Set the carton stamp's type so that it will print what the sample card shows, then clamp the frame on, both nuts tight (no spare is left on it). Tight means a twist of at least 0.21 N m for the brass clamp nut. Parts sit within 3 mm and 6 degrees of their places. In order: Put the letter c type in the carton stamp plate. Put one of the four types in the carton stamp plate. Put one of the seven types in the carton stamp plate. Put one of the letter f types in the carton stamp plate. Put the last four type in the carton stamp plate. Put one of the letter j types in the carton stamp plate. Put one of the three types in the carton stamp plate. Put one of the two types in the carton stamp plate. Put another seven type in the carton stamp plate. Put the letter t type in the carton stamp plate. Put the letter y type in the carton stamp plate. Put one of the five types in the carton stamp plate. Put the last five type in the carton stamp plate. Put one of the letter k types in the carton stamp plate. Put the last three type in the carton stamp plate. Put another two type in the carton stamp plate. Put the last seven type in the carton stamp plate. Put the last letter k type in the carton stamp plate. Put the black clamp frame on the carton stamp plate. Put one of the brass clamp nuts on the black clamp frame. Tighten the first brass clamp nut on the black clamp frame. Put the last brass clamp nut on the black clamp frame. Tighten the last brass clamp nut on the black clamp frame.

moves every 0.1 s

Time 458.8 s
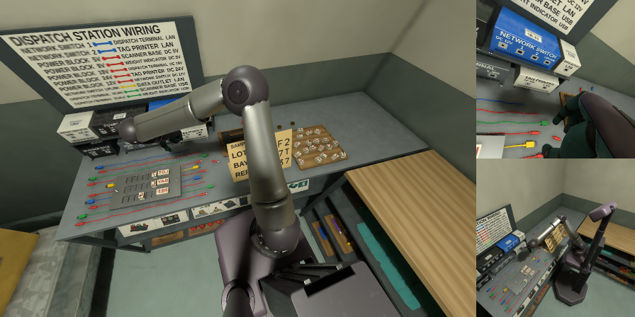C556 R433635360501600500531500595020t515522624i515571625m506543574r490540564l479538559e507547322

R596493527500537499500l500501501
R597498527500537499500
R598500525500537499500
R597500524500537500500
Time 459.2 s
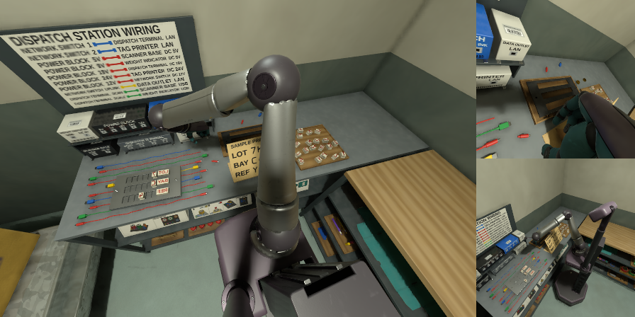C556 R458633367501600499561500579020t515522624i515571625m506543574r490540566l479539560e519541317

R596499524500536500500e534492490
R597499524500536500500
R597500524500536499500
R597500523500536499500
